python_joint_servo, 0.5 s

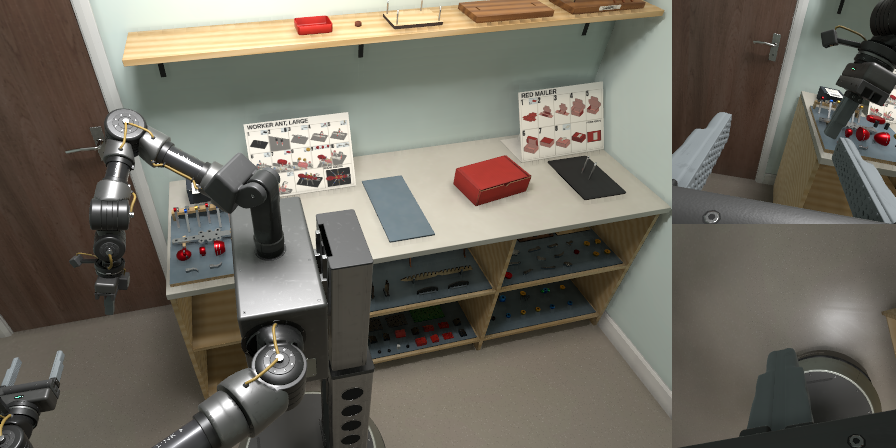R joints 123 28 -118 126 -54 0 10, 485 -148 1012, 26 18 -95, -4 -98 -20, 0. L joints 96 34 -124 89 31 36 -85, 591 40 1088, -1 -100 -5, -100 1 1, 80. Torso joints 715. Base. Camera 70 778 2037, -15 -73 -66, -98 21 0
right.servo_j([2.139, 0.487, -2.068, 2.208, -0.948, -0.005, 0.178])
right.gripper.move(0.000)
left.servo_j([1.669, 0.593, -2.163, 1.550, 0.534, 0.627, -1.491])
left.gripper.move(0.080)
torso.move(0.715)
base.move(0.000, 0.000, 0.000)

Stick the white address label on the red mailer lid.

right.servo_j([2.139, 0.488, -2.067, 2.211, -0.948, -0.006, 0.179])
left.servo_j([1.671, 0.594, -2.163, 1.553, 0.534, 0.625, -1.492])
base.move(0.113, -0.002, -0.034)
